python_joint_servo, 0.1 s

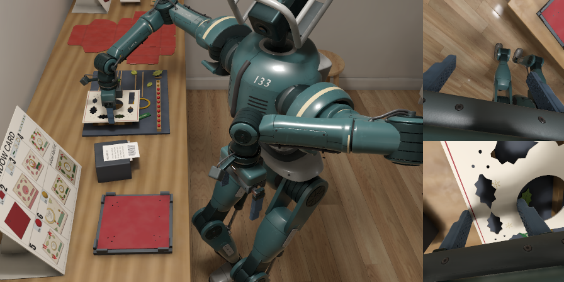R joints 81 89 -103 104 -96 69 -137, 348 -476 71, 0 1 -100, -45 -89 -1, 70. L joints -19 123 34 129 -58 80 -129, 324 263 309, 0 0 -100, 0 -100 0, 110. Torso joints 423. Base. Camera 784 812 1084, -43 -63 -65, -84 53 4
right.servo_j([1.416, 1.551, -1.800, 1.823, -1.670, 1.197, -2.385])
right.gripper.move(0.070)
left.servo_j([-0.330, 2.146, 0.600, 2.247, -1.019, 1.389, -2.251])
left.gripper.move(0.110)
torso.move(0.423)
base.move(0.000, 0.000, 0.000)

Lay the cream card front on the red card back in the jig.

right.servo_j([1.466, 1.591, -1.723, 1.912, -1.651, 1.327, -2.345])
right.gripper.move(0.060)
